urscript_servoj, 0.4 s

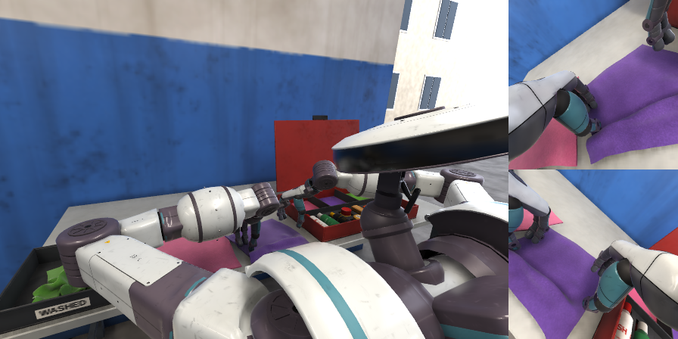R joints 127 61 -88 124 65 -65 49, 702 -174 886, 1 2 -100, 94 34 2, 65, tips 21 15 153, 30 101 155, 6 101 155. L joints 119 37 -84 125 50 -99 94, 668 32 843, -2 0 -100, -98 -19 2, 27, tips 21 -34 153, 30 -81 155, 6 -81 155. Torso joints 277. Base. Camera -59 343 1361, 87 -40 -28, -41 -91 2
servoj([2.2187, 1.0625, -1.5368, 2.1561, 1.1270, -1.1273, 0.8570]) # right
rq_move(115) # right
set_thumb([0.021, 0.015, 0.153]) # right
set_index([0.030, 0.101, 0.155]) # right
set_middle([0.006, 0.101, 0.155]) # right
servoj([2.0748, 0.6418, -1.4711, 2.1790, 0.8723, -1.7251, 1.6473]) # left
rq_move(198) # left
set_thumb([0.021, -0.034, 0.153]) # left
set_index([0.030, -0.081, 0.155]) # left
set_middle([0.006, -0.081, 0.155]) # left
set_torso([0.277])
set_base([0.000, 0.000, 0.0000])

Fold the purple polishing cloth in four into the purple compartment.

servoj([2.2188, 1.0618, -1.5368, 2.1549, 1.1277, -1.1273, 0.8562]) # right
set_thumb([0.021, 0.016, 0.153]) # right
set_index([0.030, 0.101, 0.154]) # right
set_middle([0.006, 0.101, 0.154]) # right
servoj([2.0721, 0.6413, -1.4667, 2.1735, 0.8888, -1.7243, 1.6426]) # left
rq_move(167) # left
set_thumb([0.021, -0.025, 0.154]) # left
set_index([0.031, -0.092, 0.155]) # left
set_middle([0.006, -0.090, 0.155]) # left
set_base([0.000, 0.000, -0.0001])
